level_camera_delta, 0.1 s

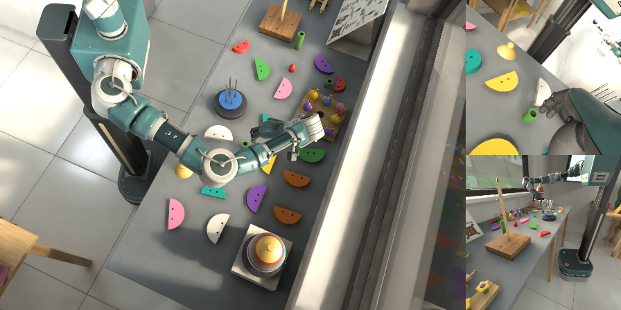R 157 1146 513, -5 100 2, -92 -6 38, 65, tips 15 7 125, 24 87 126, 7 87 125, -10 40 67, -21 39 60. Base. Camera 2061, 3 93 38, 100 -4 0

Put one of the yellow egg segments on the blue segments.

R515529480501499502500t500500500i500500500r500500500l500500500 B500500500
